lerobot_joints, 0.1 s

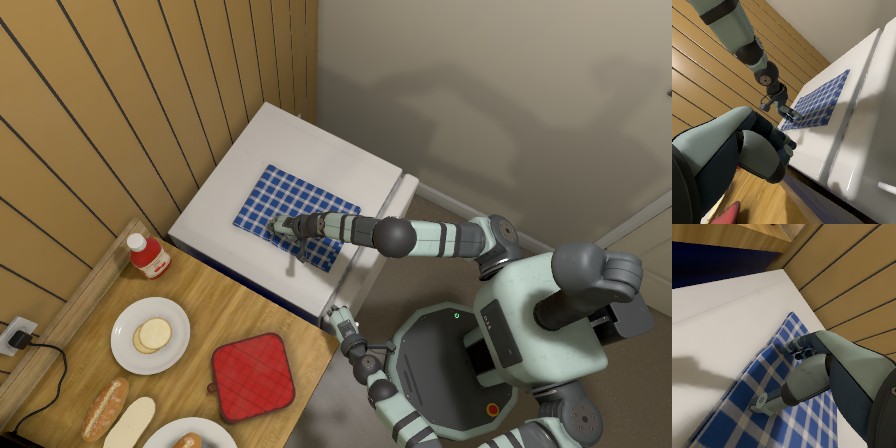R joints 123 1 -34 97 -9 5 34, 540 -452 29, 1 0 -100, 72 -69 1, 78, tips 15 -6 104, 18 77 107, 4 91 105, -11 90 102. L joints 101 12 64 95 0 -1 -81, 461 -182 100, 8 -47 -88, -15 87 -47, 0, tips 18 -37 68, 14 -41 105, 5 -37 62, -8 -34 56. Torso joints 704. Camera 609 90 1417, -15 -36 -92, -96 28 5
{"right_j1.pos": 122.6, "right_j2.pos": 1.4, "right_j3.pos": -34.2, "right_j4.pos": 97.5, "right_j5.pos": -9.2, "right_j6.pos": 5.3, "right_j7.pos": 33.7, "right_grip.pos": 96, "right_thumb_x.pos": 15.2, "right_thumb_y.pos": -6.5, "right_thumb_z.pos": 103.8, "right_index_x.pos": 17.9, "right_index_y.pos": 77.0, "right_index_z.pos": 106.7, "right_middle_x.pos": 3.8, "right_middle_y.pos": 90.6, "right_middle_z.pos": 105.4, "right_ring_x.pos": -10.5, "right_ring_y.pos": 89.9, "right_ring_z.pos": 102.2, "left_j1.pos": 100.6, "left_j2.pos": 11.9, "left_j3.pos": 64.3, "left_j4.pos": 95.4, "left_j5.pos": 0.4, "left_j6.pos": -0.8, "left_j7.pos": -81.4, "left_grip.pos": 0, "left_thumb_x.pos": 17.9, "left_thumb_y.pos": -36.9, "left_thumb_z.pos": 67.7, "left_index_x.pos": 14.3, "left_index_y.pos": -40.7, "left_index_z.pos": 104.8, "left_middle_x.pos": 5.4, "left_middle_y.pos": -36.7, "left_middle_z.pos": 62.3, "left_ring_x.pos": -8.3, "left_ring_y.pos": -34.1, "left_ring_z.pos": 55.8, "t1.pos": 704.1}

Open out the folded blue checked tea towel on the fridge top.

{"right_j1.pos": 127.1, "right_j2.pos": 2.7, "right_j3.pos": -37.6, "right_j4.pos": 103.4, "right_j5.pos": -17.8, "right_j6.pos": 9.7, "right_j7.pos": 20.4, "right_grip.pos": 100, "right_thumb_x.pos": 13.2, "right_thumb_y.pos": -9.5, "right_thumb_z.pos": 103.7, "right_index_x.pos": 17.9, "right_index_y.pos": 84.7, "right_index_z.pos": 105.6, "right_middle_x.pos": 3.8, "right_middle_y.pos": 89.5, "right_middle_z.pos": 105.4, "right_ring_x.pos": -10.6, "right_ring_y.pos": 89.9, "right_ring_z.pos": 102.2, "left_j1.pos": 100.8, "left_j2.pos": 11.8, "left_j3.pos": 64.3, "left_j4.pos": 95.6, "left_j5.pos": 0.6, "left_j6.pos": -0.7, "left_j7.pos": -81.3, "left_grip.pos": 0, "left_thumb_x.pos": 17.8, "left_thumb_y.pos": -36.7, "left_thumb_z.pos": 67.8, "left_index_x.pos": 14.1, "left_index_y.pos": -40.6, "left_index_z.pos": 104.9, "left_middle_x.pos": 5.4, "left_middle_y.pos": -36.6, "left_middle_z.pos": 62.2, "left_ring_x.pos": -8.1, "left_ring_y.pos": -34.0, "left_ring_z.pos": 56.4, "t1.pos": 703.0}
